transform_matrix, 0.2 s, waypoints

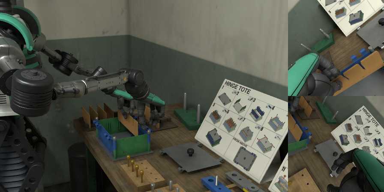R 467 -227 202, 0 0 -100, 80 60 0, 31, tips 15 24 124, 24 70 125, 6 70 125, -10 40 66, -22 39 60. L 441 62 127, 7 3 -100, -98 -20 -8, 0, tips 15 -41 124, 23 -54 125, 6 -54 125, -10 -43 56, -22 -42 51. Base. Camera 208 -1320 664, 21 93 -31, 98 -22 0
right matrix: -0.599 0.801 -0.002 0.467 0.801 0.599 0.003 -0.227 0.003 0.001 -1.000 0.202; gripper: 0.031; thumb: 0.015 0.024 0.124; index: 0.024 0.070 0.125; middle: 0.006 0.070 0.125; ring: -0.010 0.040 0.066; little: -0.022 0.039 0.060
left matrix: 0.205 -0.976 0.071 0.441 -0.979 -0.203 0.030 0.062 -0.015 -0.076 -0.997 0.127; gripper: 0.000; thumb: 0.015 -0.041 0.124; index: 0.023 -0.054 0.125; middle: 0.006 -0.054 0.125; ring: -0.010 -0.043 0.056; little: -0.022 -0.042 0.051
base: 0.000 0.000 0.000

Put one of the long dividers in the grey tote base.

right matrix: -0.599 0.801 -0.002 0.467 0.801 0.599 0.003 -0.227 0.003 0.001 -1.000 0.201
left matrix: 0.202 -0.977 0.072 0.441 -0.979 -0.200 0.031 0.062 -0.015 -0.077 -0.997 0.119; thumb: 0.016 -0.057 0.118; index: 0.022 -0.046 0.122; middle: 0.005 -0.047 0.121; ring: -0.010 -0.042 0.056; little: -0.021 -0.042 0.051
